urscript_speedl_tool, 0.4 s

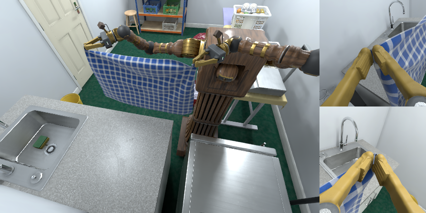R -401 401 719, -91 12 -40, -40 -1 91, 1. L 146 400 545, -89 12 -45, -45 0 89, 2. Camera 1796, -3 79 61, 100 4 0

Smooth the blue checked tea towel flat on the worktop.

speedl(in_tool([0.000, 0.000, 0.000, 0.00, 0.00, 0.00]), a=5) # right
rq_move(255) # right
speedl(in_tool([0.000, 0.000, 0.000, 0.00, 0.00, 0.00]), a=5) # left
rq_move(248) # left
